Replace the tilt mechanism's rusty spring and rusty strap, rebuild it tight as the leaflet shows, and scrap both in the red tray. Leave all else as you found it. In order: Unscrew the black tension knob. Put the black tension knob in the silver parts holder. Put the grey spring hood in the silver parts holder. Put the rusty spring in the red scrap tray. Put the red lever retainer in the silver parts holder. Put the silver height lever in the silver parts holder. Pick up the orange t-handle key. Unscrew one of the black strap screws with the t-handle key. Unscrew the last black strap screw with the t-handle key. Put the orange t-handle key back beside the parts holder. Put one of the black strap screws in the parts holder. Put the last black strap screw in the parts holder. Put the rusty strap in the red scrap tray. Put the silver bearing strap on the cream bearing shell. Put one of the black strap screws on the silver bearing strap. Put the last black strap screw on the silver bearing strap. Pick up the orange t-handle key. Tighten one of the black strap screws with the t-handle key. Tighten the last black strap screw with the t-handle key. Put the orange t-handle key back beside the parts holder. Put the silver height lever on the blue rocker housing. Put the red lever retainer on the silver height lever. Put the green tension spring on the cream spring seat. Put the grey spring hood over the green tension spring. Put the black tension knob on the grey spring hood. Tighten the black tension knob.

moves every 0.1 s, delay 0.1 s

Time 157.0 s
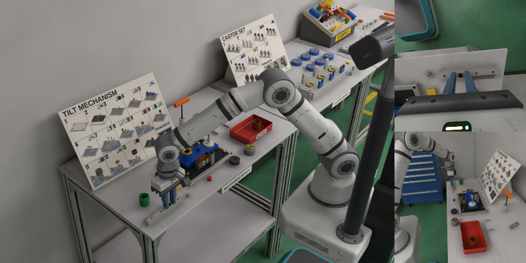C535 R476762524500600500432500426020e559662543

R511467519
R517474531
R522483540
R524490546
R525492547
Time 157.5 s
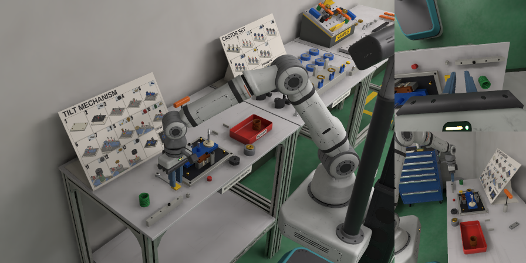C535 R484750539499600500432499426020e571653551

R525493546
R525493546
R525493546
R525493546
R525494546
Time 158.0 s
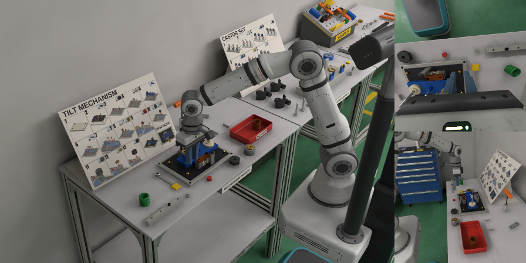C535 R498746564499600500432499426020e583647560

R524497545
R520507538
R515517529
R509524517
R504525508
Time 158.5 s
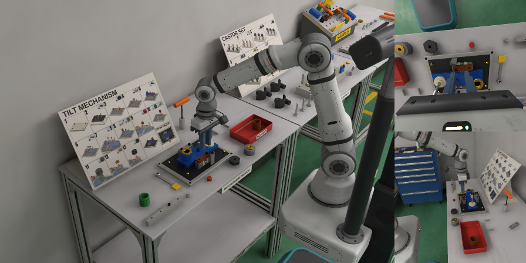C535 R508750584499600500432499427020e587646565

R501520502
R500513500
R500506500
hold
R500500500
